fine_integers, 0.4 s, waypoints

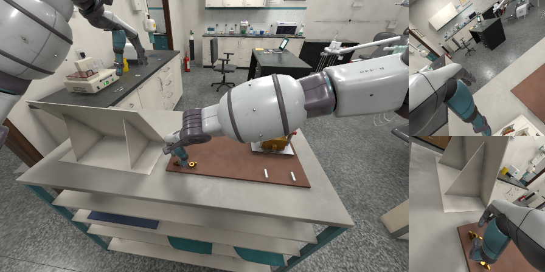R 608 254 34, 0 0 -100, 59 81 0, 19, tips 24 31 133, 25 86 135, 8 54 93. L 737 460 349, 0 0 -100, -100 0 0, 119, tips 21 14 152, 30 -130 154, 6 -130 154. Camera 223 25 509, 75 22 -63, 29 -96 0
60841,25403,3384,-9766,-29858,4,1915,2408,3054,13279,2528,8583,13472,844,5435,9273,73651,46012,34911,-22210,22204,-17,11900,2141,1351,15194,2993,-12960,15360,578,-13012,15448

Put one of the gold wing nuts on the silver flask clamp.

60591,25290,1539,-9773,-29828,-55,2007,2477,2965,13318,2518,8575,13475,846,5386,9268,73648,45927,34797,-22210,22211,0,11900,2136,1350,15194,2994,-12959,15360,578,-13009,15448
